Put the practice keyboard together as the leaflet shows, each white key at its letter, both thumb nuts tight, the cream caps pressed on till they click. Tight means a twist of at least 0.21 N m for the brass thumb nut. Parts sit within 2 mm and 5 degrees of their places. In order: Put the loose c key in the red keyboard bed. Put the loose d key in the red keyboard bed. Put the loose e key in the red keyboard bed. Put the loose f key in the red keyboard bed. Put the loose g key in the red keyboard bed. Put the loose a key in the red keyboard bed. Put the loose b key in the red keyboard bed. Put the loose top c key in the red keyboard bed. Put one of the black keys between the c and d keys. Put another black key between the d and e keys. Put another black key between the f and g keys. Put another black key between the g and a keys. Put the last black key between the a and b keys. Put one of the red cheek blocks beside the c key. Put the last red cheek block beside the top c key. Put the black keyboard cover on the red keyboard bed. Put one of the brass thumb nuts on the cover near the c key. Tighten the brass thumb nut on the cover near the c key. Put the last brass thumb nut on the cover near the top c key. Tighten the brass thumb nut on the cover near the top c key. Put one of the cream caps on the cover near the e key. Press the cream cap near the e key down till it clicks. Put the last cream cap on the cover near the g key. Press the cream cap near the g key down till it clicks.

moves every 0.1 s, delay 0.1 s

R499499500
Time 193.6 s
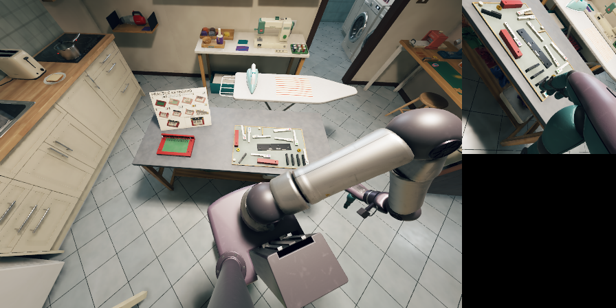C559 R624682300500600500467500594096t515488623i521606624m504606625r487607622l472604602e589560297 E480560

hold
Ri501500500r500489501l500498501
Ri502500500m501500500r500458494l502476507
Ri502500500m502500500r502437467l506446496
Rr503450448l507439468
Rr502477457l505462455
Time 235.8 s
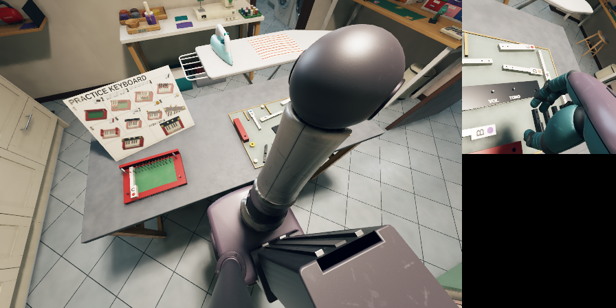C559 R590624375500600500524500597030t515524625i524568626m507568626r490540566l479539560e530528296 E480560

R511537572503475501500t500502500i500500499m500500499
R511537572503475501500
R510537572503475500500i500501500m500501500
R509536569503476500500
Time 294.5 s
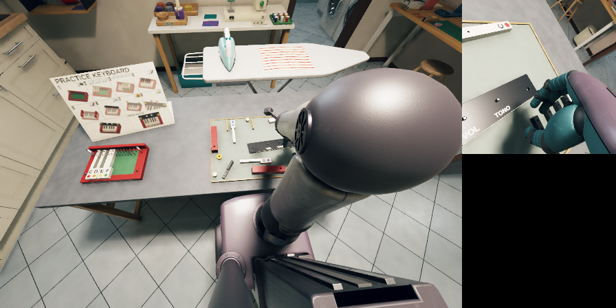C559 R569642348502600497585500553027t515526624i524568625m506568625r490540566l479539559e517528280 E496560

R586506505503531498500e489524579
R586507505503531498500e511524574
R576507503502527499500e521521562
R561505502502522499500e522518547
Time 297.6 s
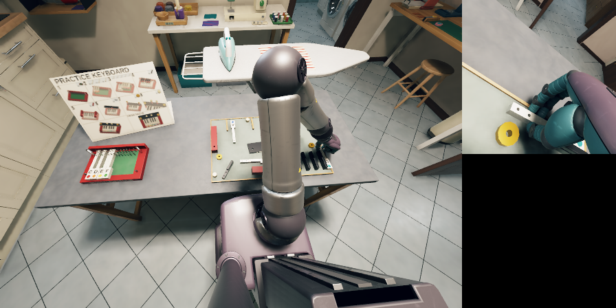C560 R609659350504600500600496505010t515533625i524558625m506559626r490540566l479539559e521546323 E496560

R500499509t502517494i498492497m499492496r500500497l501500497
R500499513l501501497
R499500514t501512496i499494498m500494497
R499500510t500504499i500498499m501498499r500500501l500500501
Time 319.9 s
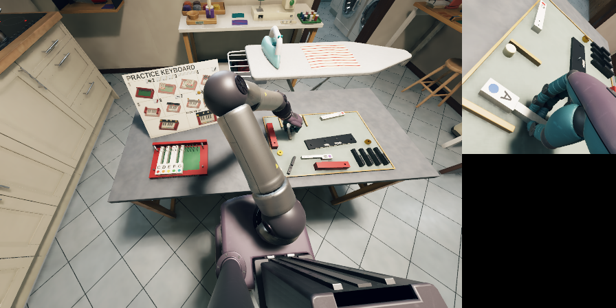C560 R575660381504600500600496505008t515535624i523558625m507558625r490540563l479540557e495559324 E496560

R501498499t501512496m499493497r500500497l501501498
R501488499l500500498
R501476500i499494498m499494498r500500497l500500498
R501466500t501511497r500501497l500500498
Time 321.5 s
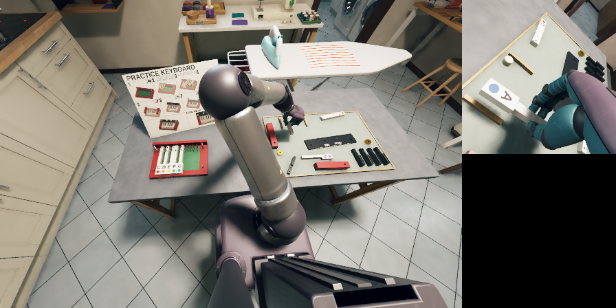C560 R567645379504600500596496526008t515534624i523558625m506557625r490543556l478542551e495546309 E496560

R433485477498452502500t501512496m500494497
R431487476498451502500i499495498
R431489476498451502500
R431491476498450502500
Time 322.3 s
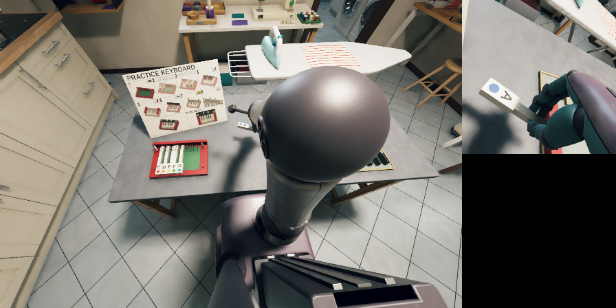C559 R524639366501600499526501597008t515535624i523558625m506557625r490543556l478542551e516528275 E496560

R445495481500460503500
R451496483500465503500
R455497484500468503500
R455498484500468503500
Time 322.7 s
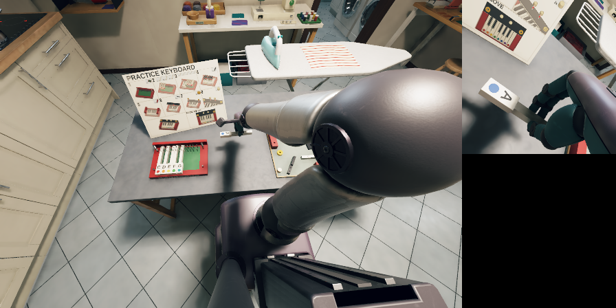C559 R504638359500600498476502597008t515535624i523558625m506557625r490543556l478542551e529526271 E496560

R454498485500467503500e505501507
R450498484500465503500
R443498481500460504500
R434497479500454504500
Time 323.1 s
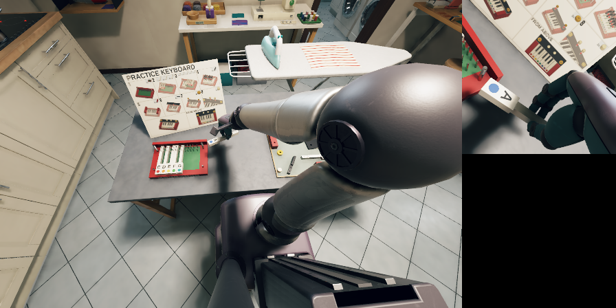C559 R488637354499600498441501581008t515535624i523558625m506557625r490543556l478542551e530526274 E496560

R430498478500451505500
R429497478500450505500
R429498477500450505500
R432499477500452505500
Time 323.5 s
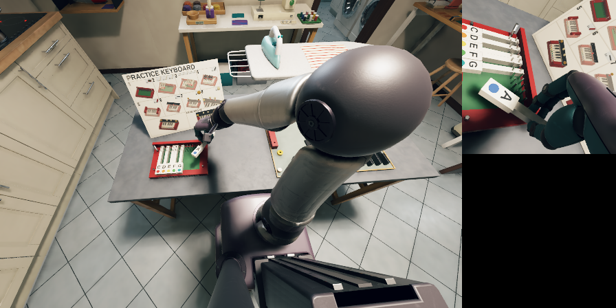C560 R468637348498600497410499544008t515535624i523558625m506557625r490543556l478542551e527527281 E496560

R438505479500456505500
R449512483500464505500
R467521489500476503500
R483524494
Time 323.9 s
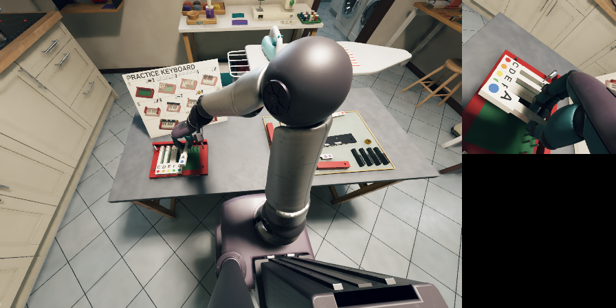C560 R448639342495600496400495497008t515535624i523558625m506557625r490543556l478542551e520531294 E496560

R495518497
R499509499500499501500t500513496m500493497
hold
hold
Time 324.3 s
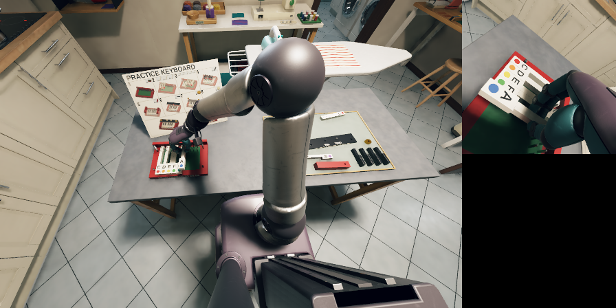C560 R446645341495600496401494490008t515535624i523558625m507557625r490543556l478542551e517534301 E496560

Ri500495499
hold
R503503500500501500500t500512497
R505507502500502499500t500511497i499496499m499494497
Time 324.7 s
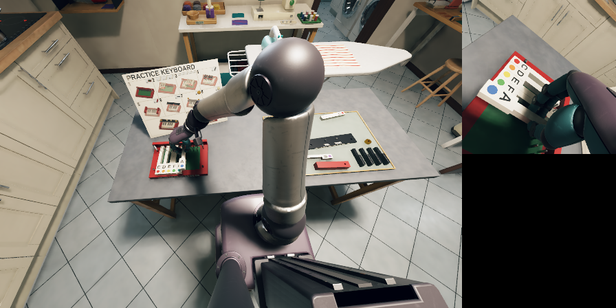C560 R445645341495600496401494490008t515535624i524558625m507557625r490543556l478542551e517534301 E496560

R506508502t500510497i499497499
Rt500508497i499498499m499495498
Rt500507498m499496498
Rr500500501
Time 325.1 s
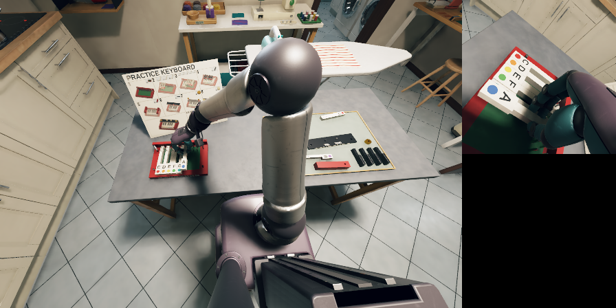C560 R447647342495600496400495492009t515534624i524558625m506557625r490543556l478542551e517535303 E496560

R501500499t500509498i500497499
Rt500510497i500496499m500495498
R501500499500500499500r499500500
R500502500499499498500
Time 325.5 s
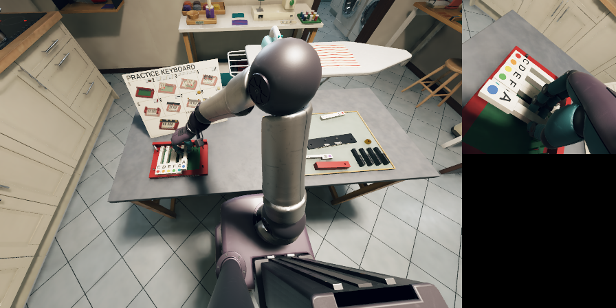C560 R447648342496600496400495492008t514534624i524558625m506557625r490543556l478542551e517535303 E496560

R500503500499499497500t500508498i499497499
R500504500r500501499
R501503499499500499500m500495498
R501503498t500508498m500496498
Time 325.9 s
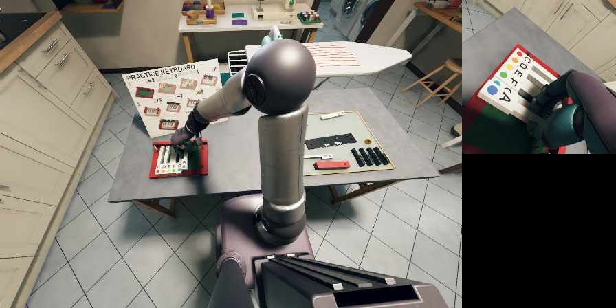C560 R447649342498600495400498491009t514534624i524558625m506557625r490543556l478542551e515536304 E496560

R501503499t500507498i500498499
Rr500499501
Rl501499501
hold
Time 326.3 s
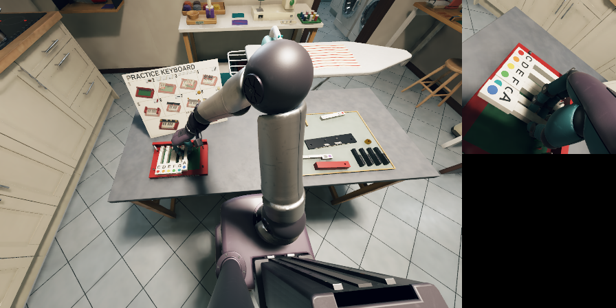C560 R447650342498600494400498491009t514534625i524558625m506557625r490543556l478542551e515536304 E496560

Rt500508497
Ri499497499
Rt500509497m500495498r500501499l500501500
R501501499501499500500t501510497i499496499m500494498
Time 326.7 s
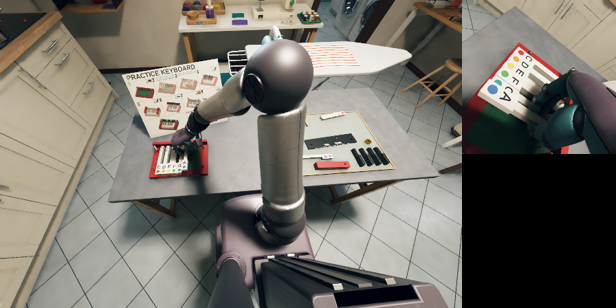C560 R447650342498600494400498491009t514534624i524558625m506557625r490542557l478541552e515536304 E496560

R501504499502499499500t501513496i499494498m500493497
R501506499m499493497
R500506499501501499500l500500499
R500506499501502499500i499495499
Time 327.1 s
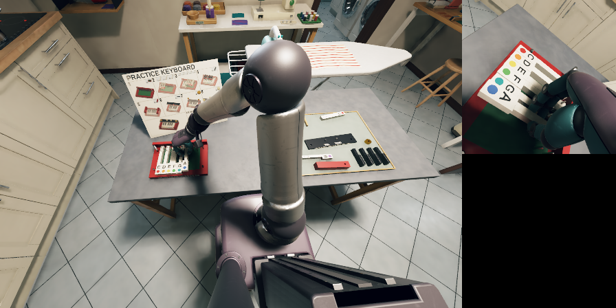C560 R447652342499600496400499490008t515535624i524558625m506557625r490543556l478542551e514536305 E496560

R500505499501503500500
R500504499t501512496
Rt500510497i499496498m500494497
R501500500501501500500t500505499i500498499m500498499
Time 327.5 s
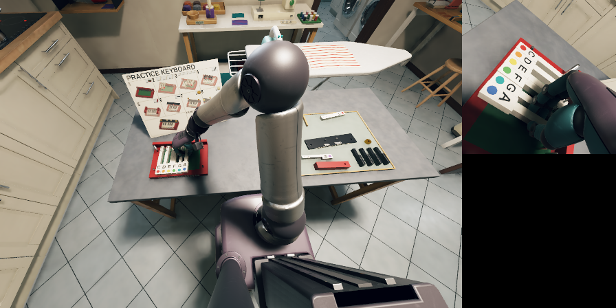C560 R447653342499600496400499493008t515534624i524558626m506557625r490543556l478542551e514537306 E496560

R502499500500502500500t500499500i500501500m500501500
Rt500498500i500503500m500503500
Rt500498500i500503500
R501496499
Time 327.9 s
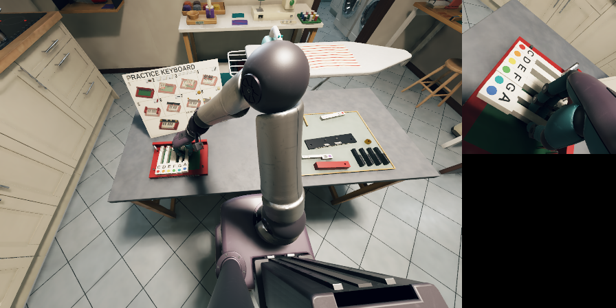C560 R447653342500600496400499495013t515532624i524560625m506560625r490543556l478542551e514537305 E496560

R501491499i500502500m500502500r500499501l500499501
R501486499r500500503l501497503
R501484499r500499505l500499504
R503488502498500500500r500499503l501498504
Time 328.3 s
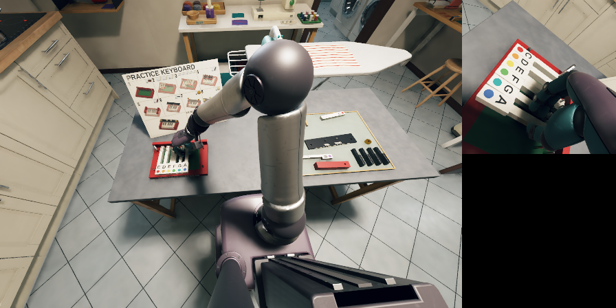C560 R447650342499600496400499495015t515532624i524562625m506562625r490543559l478540553e515535303 E496560

R506494506494500499500r500497504l501499505
R509499510491500498500r500499504
R511502512489500498500r500499505l500501503
R509504510491500499500r500500502l500500502
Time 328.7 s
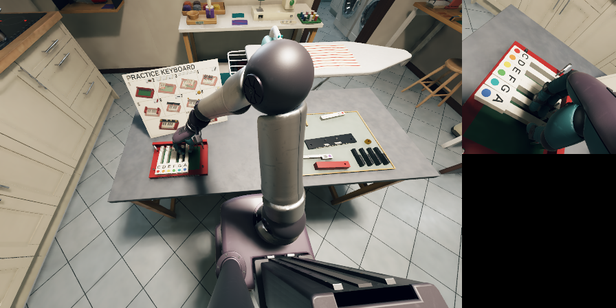C560 R449649344501599490400500495015t515532624i524562625m506562625r490540563l479539558e515536304 E496560

R506507505494500499500r500500502l500500501
R503509501
R501510499
R501508500
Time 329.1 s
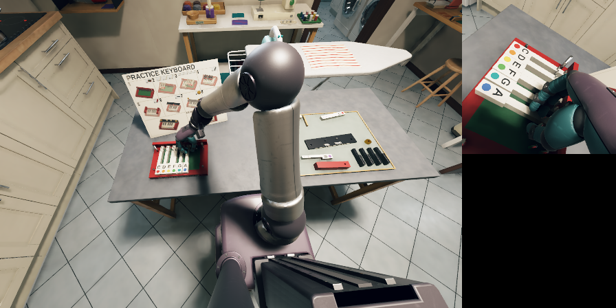C560 R450651346502598483400501495015t515532624i524562625m506562625r490540566l478539559e514539309 E496560

Rm500501501
hold
hold
R501487500m501501501
R503474500e503489482
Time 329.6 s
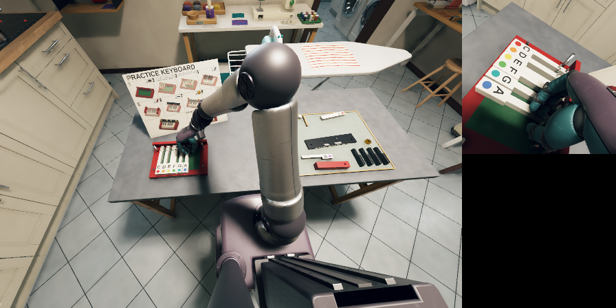C560 R450653346502598483400501495015t515532624i524562625m506562625r490540566l478539559e514539310 E496560

R510459499501503500500
R522455498501507499500t500498500i500502500m500502500
R544466498502513498500
R565481498503519497500m499501499
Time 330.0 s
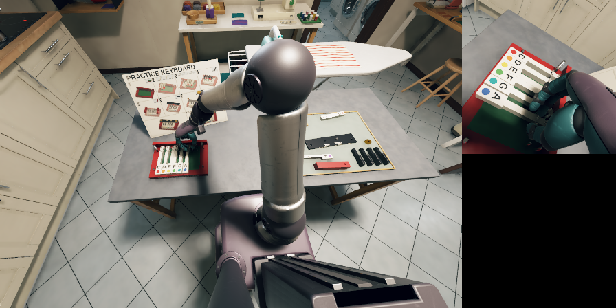C560 R453642346501599484400501497017t515531624i524563625m507563626r490540566l478539559e516535302 E496560

R579493498503523497500
R584498497503525497500
R584500497503525497500
R584501497504525497500
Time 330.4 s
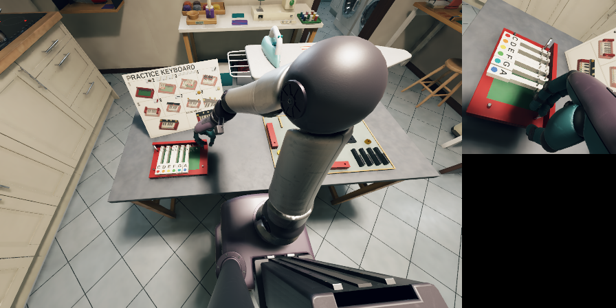C560 R479638345500599487403504525019t514530624i524564625m506564625r490540566l478539559e528527284 E496560

R585501497504525497500
R585500497504525497500
R585500497503525498500
R585501497503525498500
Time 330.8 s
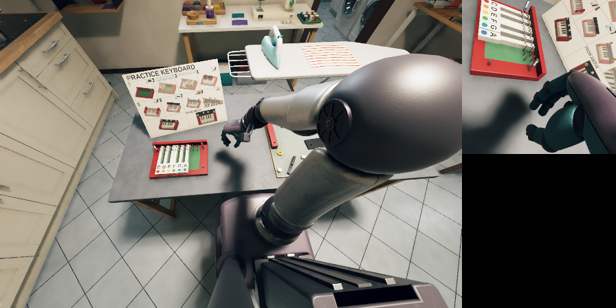C559 R503638344500600491413504548019t514530624i524564625m506564625r490540566l478539559e532526274 E496560

R585502497503525498500
R585503498503525498500
R585504498503525498500
R585505498503525498500
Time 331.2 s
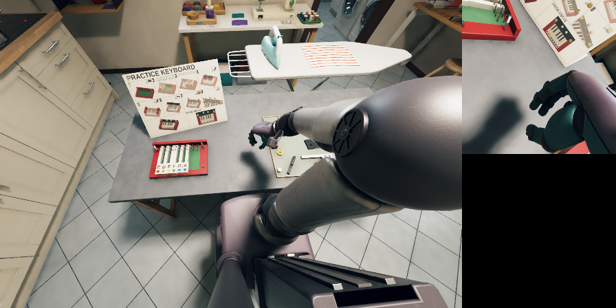C559 R530638343499600494430503571019t514530624i524564625m506564625r490540566l478539559e533526269 E496560

R585506498503525498500
R586507498503525499500
R586508498503525499500
R585509498503526500500
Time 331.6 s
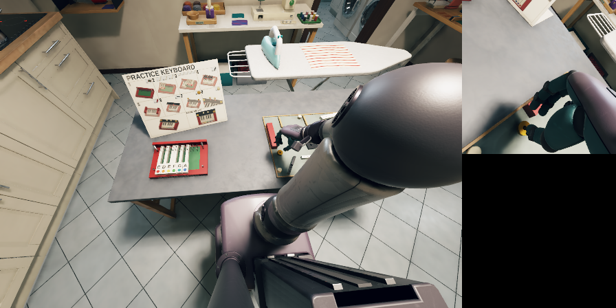C559 R558640343499600498453501588019t514530624i524564625m506564625r490540566l478539559e534526274 E496560

R584510498503526500500e521509545
R581510498503525500500
R570509498502521500500
R554507498502516499500
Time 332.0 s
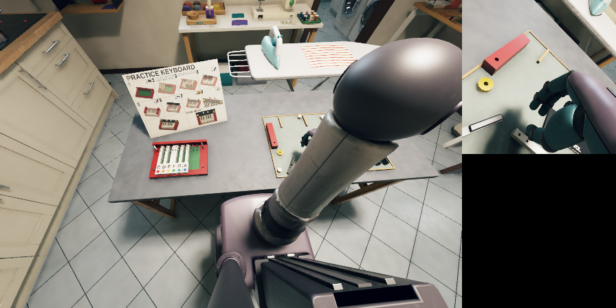C559 R589644341498600502484497599019t514530624i524564625m506564625r490540566l478539559e543530291 E496560

R533505498
R516502499501505499500
hold
hold
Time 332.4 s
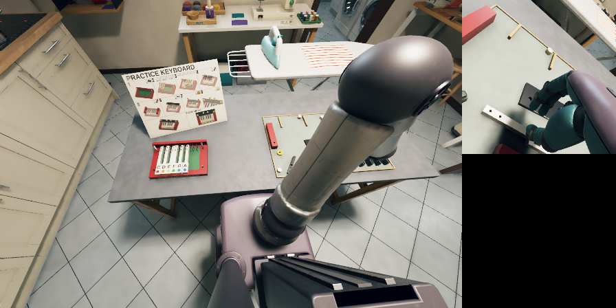C560 R600645341499600504495496600019t514530624i524564625m506564625r490540566l478539559e547531295 E496560

R499500499500500500500
R499500499
R500505498
R501515497
R501522496501500499500
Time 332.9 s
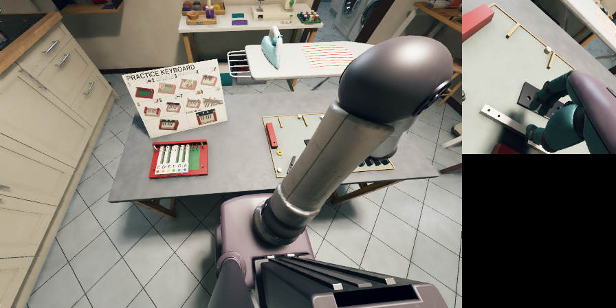C559 R600646341499600504495496600019t514530624i524564625m506564625r490540566l478539559e547532296 E496560

R501523496
R500520497
R500518498500500500500
R500517499
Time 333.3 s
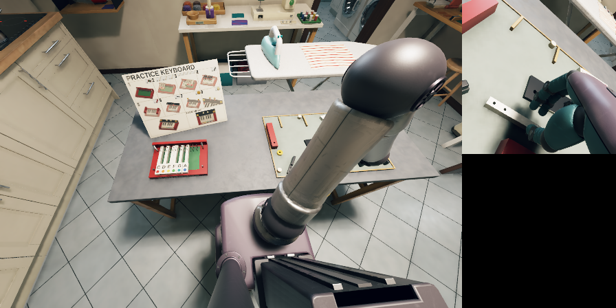C560 R600653340500600505495495600019t514530624i524564625m506564625r490540566l478539559e552535301 E496560

R500517499
R499514500t501505500i500495500m500496500
R499510499
Rt500505500i500495500m500496500
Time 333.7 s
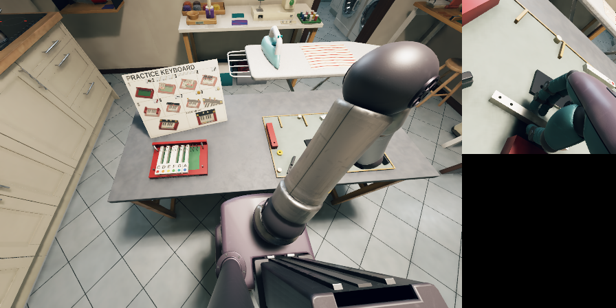C560 R600659340499600504495496600015t515532624i524562626m506562625r490540566l478539559e555537304 E496560

Rt500502500i500499500m500499500
Rt501510496i499495498m500496498r500500498l501501499
Rt502519493i498491496m500492496r500500497l501500497
Rt502519492i498490496m500491496l501500497
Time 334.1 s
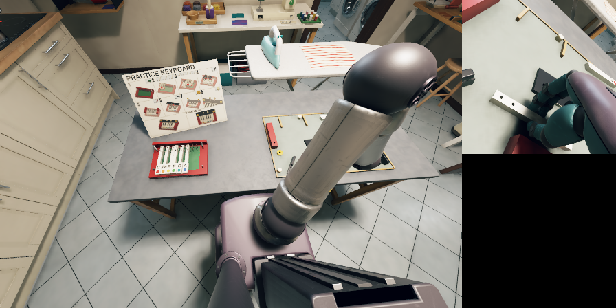C560 R600660340500600504495496600010t515535624i524559625m506560625r490540566l479539559e556537304 E496560

Rt502518493r500500497l501500497
Rt502519493i498490497m499491496r500500497
Rl500500498
R500493500r500500497l500500498
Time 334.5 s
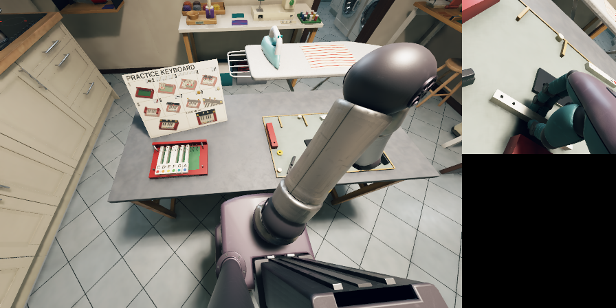C560 R600660340500600504495496600007t515537623i523559625m506559624r490540562l479539555e556537304 E496560

R500481500
R501470500t502516494m500492497r500501497l500501498
R500464499i499491497l500501498
R500468499t502515495m500493497
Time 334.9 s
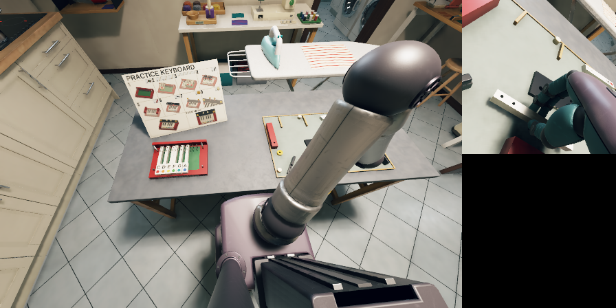C560 R600655340500600504495496600007t515537624i523559625m506559624r490540559l479540553e553535301 E496560

Rt502514495i499492497r499501498l500501499
hold
Rt501513495i499493497m499494497r500501499l500501499
R500499500r500502499
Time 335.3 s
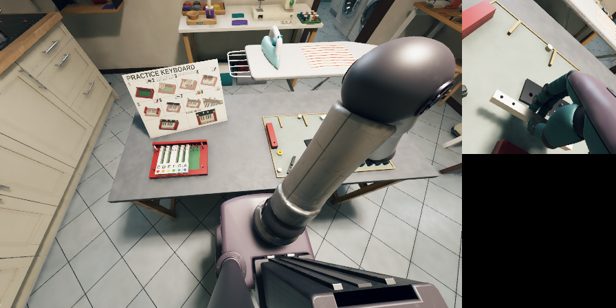C559 R600647340500600504495496600008t515536624i524558625m506559625r490542556l478541551e548532296 E496560

hold
Rt502515495m500493497
Rt502517494i498492497m500492497
Rt502518493i498491497
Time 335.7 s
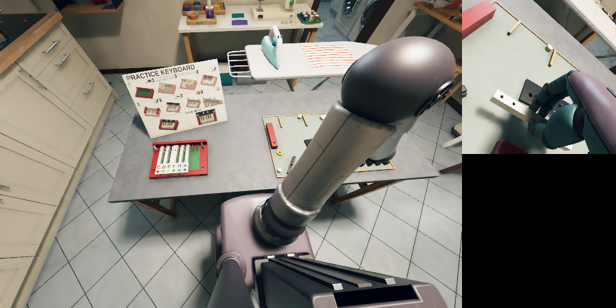C559 R600647340500600504495496600008t515536624i524558625m506559624r490543556l478542551e548532296 E496560

R499499499
Rt502517494
hold
hold
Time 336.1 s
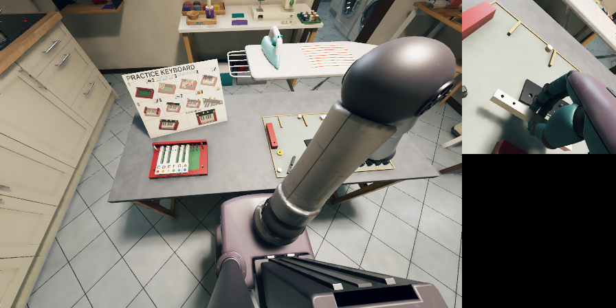C559 R600647340500600504495496600007t515536624i523559625m506559625r490543556l478542551e548532296 E496560

Rt502516494e498501504
Re495503511
Rt502515495i499492498e491506519
Rm499493497e487508525
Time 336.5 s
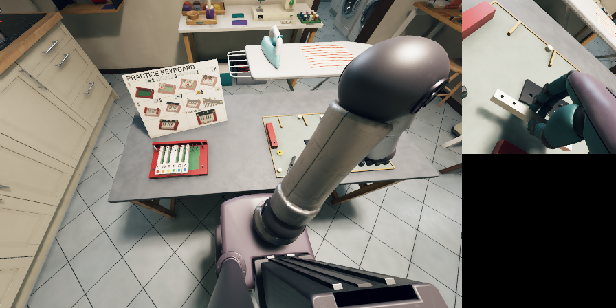C559 R600647340499600504495496600008t515536624i523559625m506559625r490543556l478542551e547532298 E496560

Rt501514495i499492497e485511530
R500500500i499493497e484513532
Rt501513495m500494497e483516535
Rt501513496e483519537
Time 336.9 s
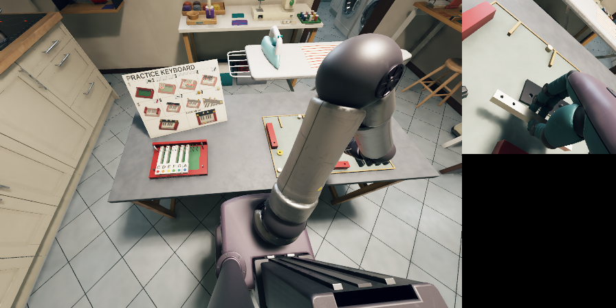C560 R600647340499600504495496600008t515536624i524558625m505559625r490543556l478542551e543535305 E496560

R500500499e482523539
Rt501514495m500493497e482527541
Re482531542
R496499499500501500500e480529537
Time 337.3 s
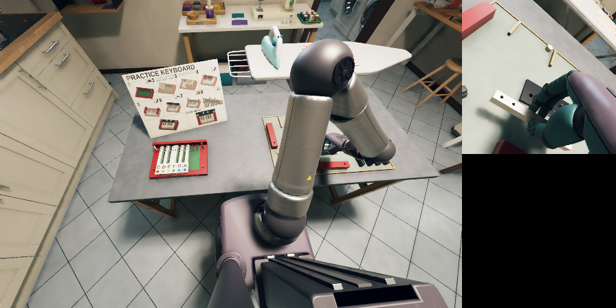C560 R600647340500600504495496600008t515536624i524558625m506559625r490543556l478542551e538542318 E496560

R484496499500505500500e469517519
R470493499500509500500e453506503
R457491498500513500500e437497485
R449489498499515500500e428490468
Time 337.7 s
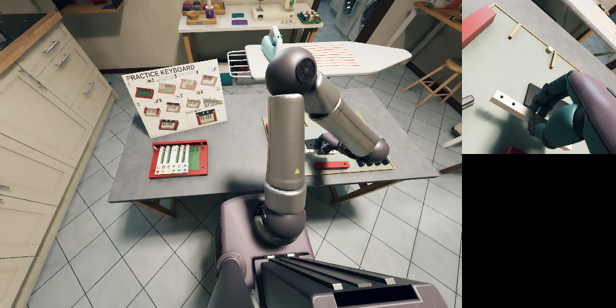C560 R594646340500600504501496600008t515536624i524558625m506559625r490543556l478542551e528549326 E496560

R446489498499516500500e423489456
R445490498499517500500e418498452
R444492498499517500500e411514453
R443492499499517500500e405531450
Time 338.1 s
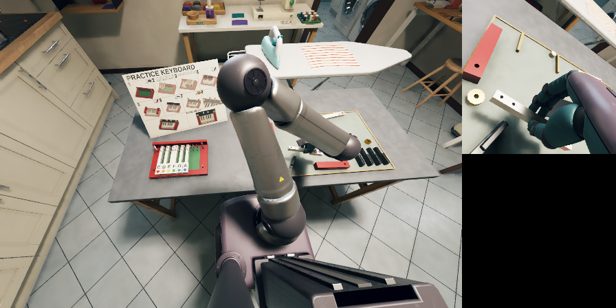C560 R575642340501600503522497597008t515536624i524558625m506559625r490543556l478542551e496547312 E496560

R441492499499518500500e401547442
R439492499499519500500e403562430
R436492499499520500500e409577417
R432492499500521500500e423590407
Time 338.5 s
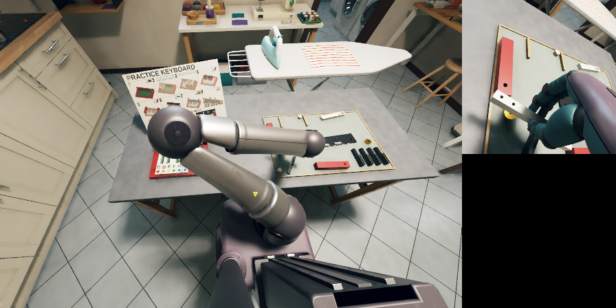C560 R555640340502600501542499591008t515536624i524558625m506559625r490543556l478542551e464565291 E496560

R430493499500522500500e441599405
R425494499500523500500e461605408
R422496499500525500500e480602418
R418497499499526499500e494592434
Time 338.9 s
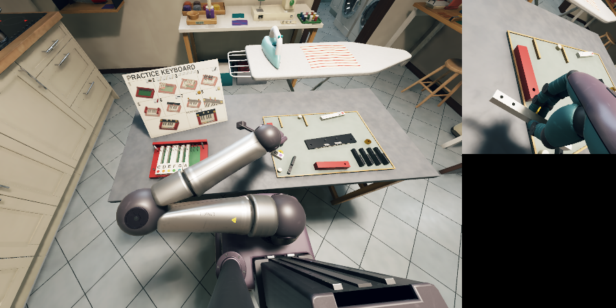C559 R534638340502600501561498580008t515536624i524558625m506559625r490543556l478542551e449590268 E496560

R416499498499527499500e504575452
R414499498499528499500e507557470
R413500498499528500500e506538486
R412500499499528500500e503524500
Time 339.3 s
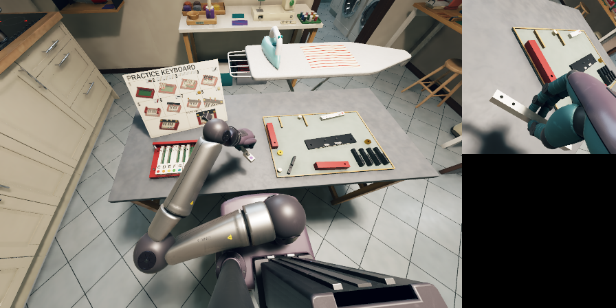C559 R502637340504600500584496555008t515536624i524558625m506559625r490543556l478542551e449622248 E496560

R412500499498528500500e499512510
R413500499498528499500e496494513
R414500499498528499500e493466516
R421504499499525500500e494449513
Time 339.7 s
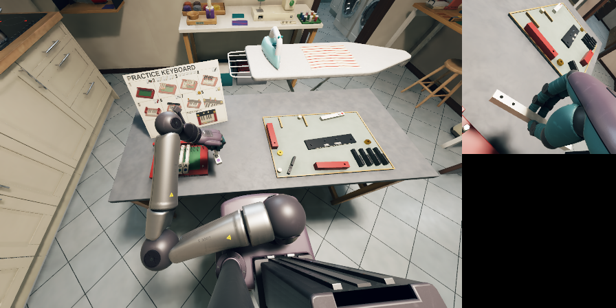C559 R474638340506600498596494526008t515536624i524558625m506559625r490543556l478542551e448622250 E496560

R430508500499522501500e496443514
R451516500499515501500e498455513
R472525500e500472506
R488521500499504502500e500485504
